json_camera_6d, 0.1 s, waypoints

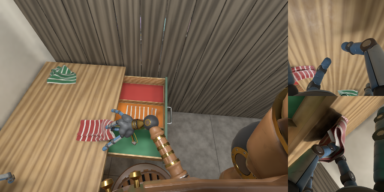R -211 193 859, -88 19 44, -47 -52 -71, 0, tips 0 -12 182, 124 0 174, 0 8 183, -116 0 177. L -626 397 623, 2 42 91, -78 57 -25, 44, tips 0 32 179, 146 0 158, 0 -32 179, -146 0 158. Base. Head -15 57. Camera 1738, 0 -54 -84
{"right": {"position": [-0.211, 0.193, 0.859], "rotation": [-0.092, 0.835, -0.543, -0.474, -0.516, -0.713], "gripper": 0.000, "thumb": [0.000, -0.012, 0.182], "index": [0.124, 0.000, 0.174], "middle": [0.000, 0.008, 0.183], "ring": [-0.116, 0.000, 0.177]}, "left": {"position": [-0.626, 0.397, 0.623], "rotation": [0.622, 0.705, -0.340, -0.783, 0.569, -0.253], "gripper": 0.044, "thumb": [0.000, 0.032, 0.179], "index": [0.146, 0.000, 0.158], "middle": [0.000, -0.032, 0.179], "ring": [-0.146, 0.000, 0.158]}, "base": [0.000, 0.000, 0.000], "head": [-0.261, 0.995]}

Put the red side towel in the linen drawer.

{"right": {"position": [-0.230, 0.172, 0.833], "rotation": [-0.091, 0.835, -0.542, -0.590, -0.484, -0.647], "gripper": 0.000, "thumb": [0.000, 0.006, 0.172], "index": [0.129, 0.000, 0.171], "middle": [0.000, -0.016, 0.170], "ring": [-0.116, 0.000, 0.177]}, "left": {"position": [-0.626, 0.397, 0.623], "rotation": [0.615, 0.710, -0.343, -0.788, 0.563, -0.249], "gripper": 0.045, "thumb": [0.000, 0.032, 0.179], "index": [0.146, 0.000, 0.157], "middle": [0.000, -0.031, 0.179], "ring": [-0.146, 0.000, 0.158]}, "base": [0.000, 0.000, 0.000], "head": [-0.268, 0.996]}
